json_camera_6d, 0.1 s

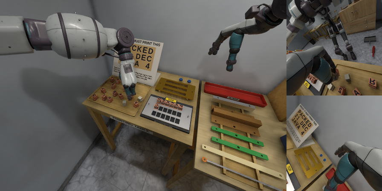R 342 -164 491, 0 70 72, -5 -72 70, 119, tips 21 -14 152, 30 130 154, 6 130 155. L -73 -3 566, -1 70 72, -35 -67 65, 5, tips 21 -40 153, 24 -75 155, 9 -55 79. Base. Head -3 46. Camera 495, 0 -70 -72
{"right": {"position": [0.342, -0.164, 0.491], "rotation": [-0.999, 0.035, -0.035, -0.050, -0.717, 0.696], "gripper": 0.119, "thumb": [0.021, -0.014, 0.152], "index": [0.030, 0.130, 0.154], "middle": [0.006, 0.130, 0.155]}, "left": {"position": [-0.073, -0.003, 0.566], "rotation": [-0.939, 0.242, -0.246, -0.345, -0.674, 0.653], "gripper": 0.005, "thumb": [0.021, -0.040, 0.153], "index": [0.024, -0.075, 0.155], "middle": [0.009, -0.055, 0.079]}, "base": [0.000, 0.000, 0.000], "head": [-0.050, 0.800]}

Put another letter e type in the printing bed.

{"right": {"position": [0.343, -0.164, 0.491], "rotation": [-0.999, 0.036, -0.035, -0.050, -0.717, 0.695], "gripper": 0.119, "thumb": [0.021, -0.013, 0.152], "index": [0.030, 0.130, 0.154], "middle": [0.006, 0.130, 0.155]}, "left": {"position": [-0.063, -0.001, 0.564], "rotation": [-0.869, 0.355, -0.345, -0.495, -0.622, 0.607], "gripper": 0.000, "thumb": [0.022, -0.052, 0.149], "index": [0.026, -0.062, 0.151], "middle": [0.009, -0.055, 0.079]}, "base": [0.000, 0.000, 0.000], "head": [-0.050, 0.800]}
